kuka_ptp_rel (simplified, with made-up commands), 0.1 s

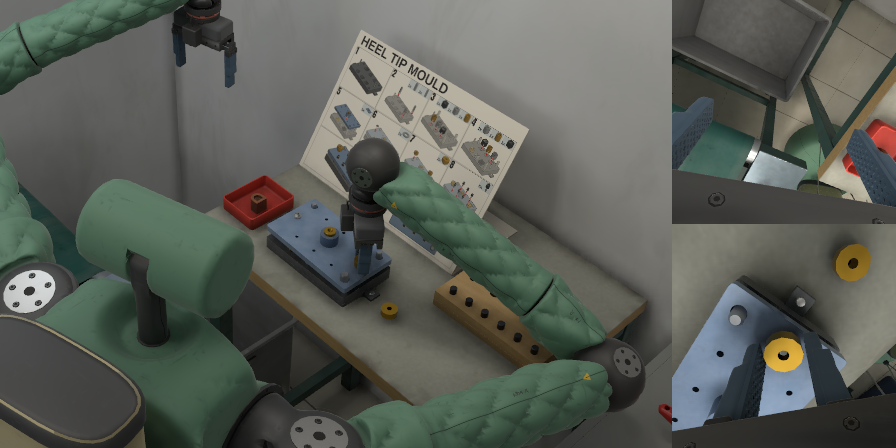R joints 78 31 -61 127 -84 114 -31, 549 -39 69, -2 0 -100, -81 -58 2, 33. L joints 102 64 -79 103 100 -110 41, 719 439 183, 1 0 -100, 0 -100 0, 110. Torso joints 456. Camera -594 -631 1283, 65 37 -66, 54 -84 6

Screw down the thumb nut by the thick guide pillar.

R: GRIP(29.0)
